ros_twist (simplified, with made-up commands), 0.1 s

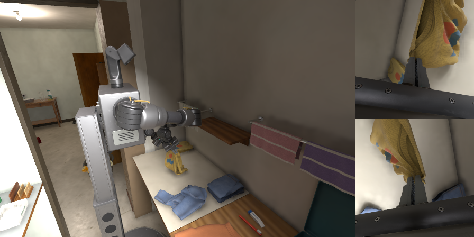R 386 92 222, 42 20 -89, 91 -2 42, 3. L 373 224 222, 70 -3 -72, -71 -12 -69, 2. Base. Camera 0 -971 874, 34 88 -33, 92 -38 -5

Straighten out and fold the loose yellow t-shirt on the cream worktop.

right_twist: {linear: {x: -0.084, y: 0.004, z: -0.066}, angular: {x: -0.01, y: 0.18, z: 0.00}}
right_gripper: {position: 0.000}
left_twist: {linear: {x: -0.088, y: 0.004, z: -0.065}, angular: {x: -0.01, y: 0.10, z: 0.00}}
left_gripper: {position: 0.000}
cmd_vel: {linear: {x: 0.000, y: 0.000}, angular: {z: 0.00}}
